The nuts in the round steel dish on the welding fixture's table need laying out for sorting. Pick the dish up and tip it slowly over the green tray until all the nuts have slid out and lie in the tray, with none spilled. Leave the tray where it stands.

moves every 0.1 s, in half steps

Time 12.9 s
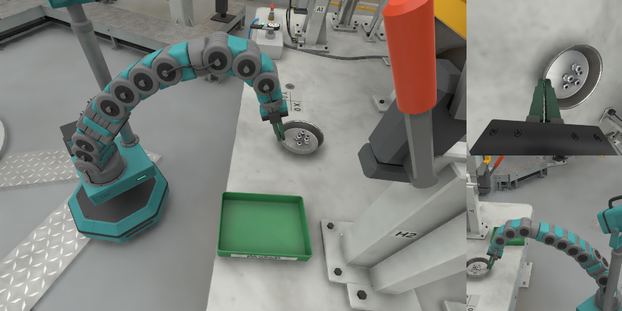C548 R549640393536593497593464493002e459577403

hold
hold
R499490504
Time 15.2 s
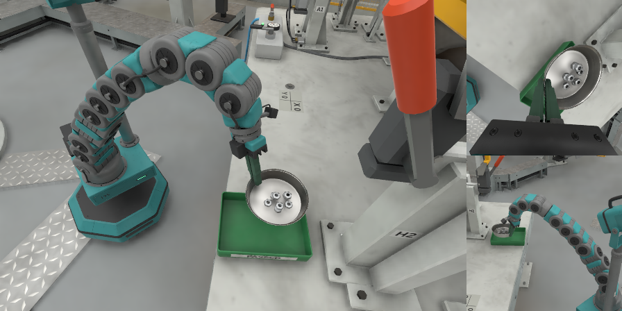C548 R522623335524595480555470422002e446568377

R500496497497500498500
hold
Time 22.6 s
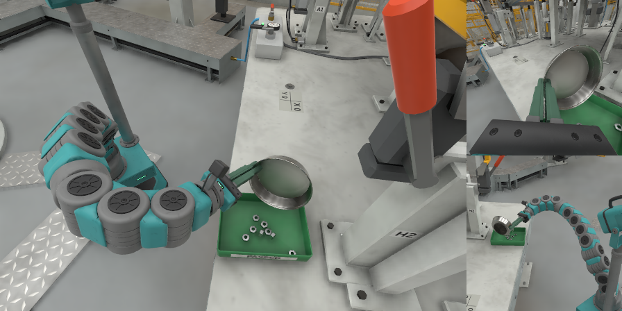C548 R522609339567529568566518427002e422588332

R522512548467488501500
R522510548467488501500
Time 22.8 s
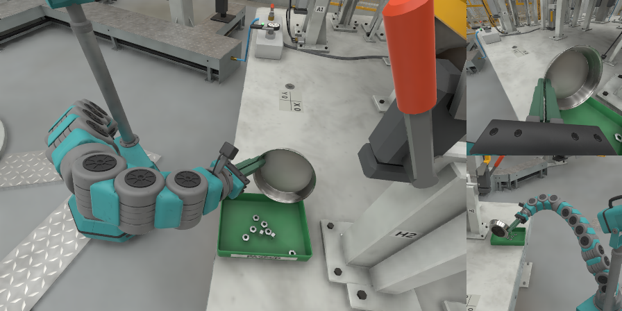C548 R524611344563539567570510429002e426584336

R523510551467488501500
R523508551467488501500
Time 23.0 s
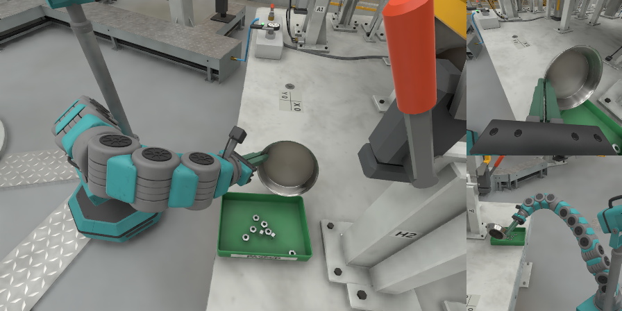C548 R527613350559548564573501432002e429580341

R522508548468488500500
R523508546468488500500
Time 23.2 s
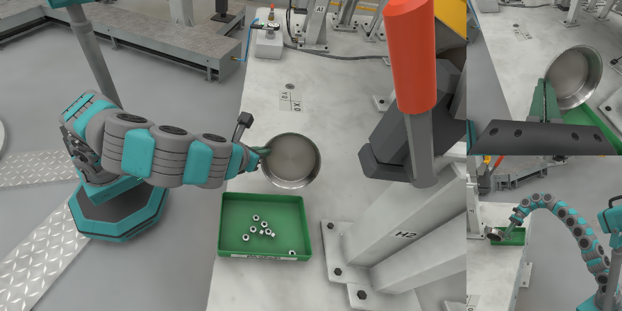C548 R529614356556557560576493436002e433577347

R522510548467488501500
R524510549467488501500
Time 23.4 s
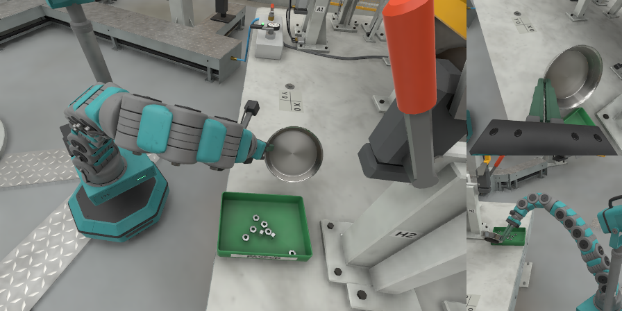C548 R532616361552565555579486441002e437575353

R524510549467488501500
R524512549467488501500
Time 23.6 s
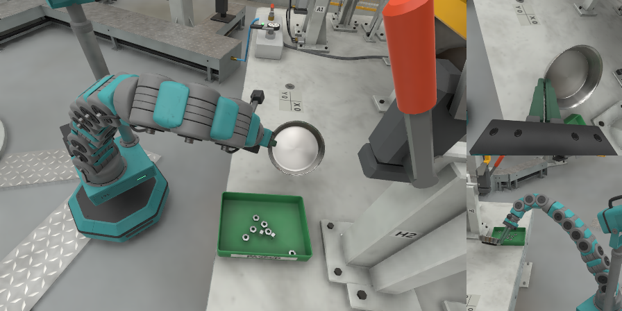C548 R535617366549573548582480447002e440573360

R524514549467488501500
R522514548467486501500
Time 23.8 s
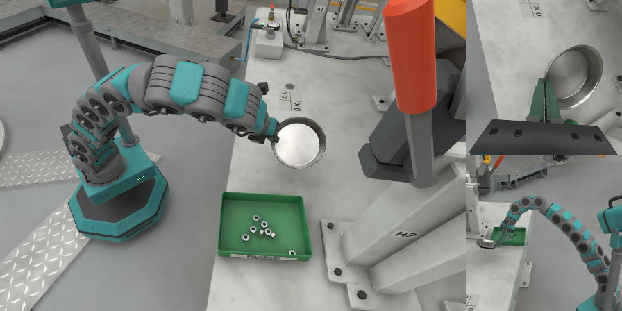C548 R538619371546579540585474453002e444571367

R523512551467486501500
R524510549467488501500
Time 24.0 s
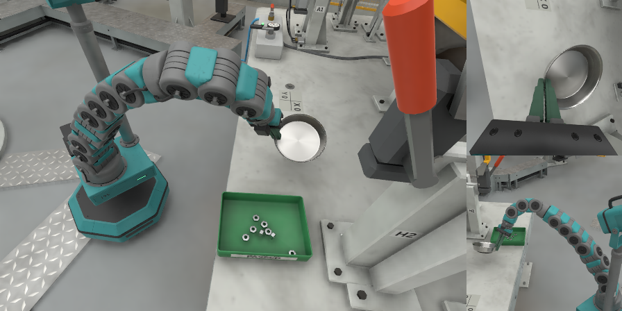C548 R540621377543585532587470462002e448571374

R524512549467488501500
R525520547467486501500
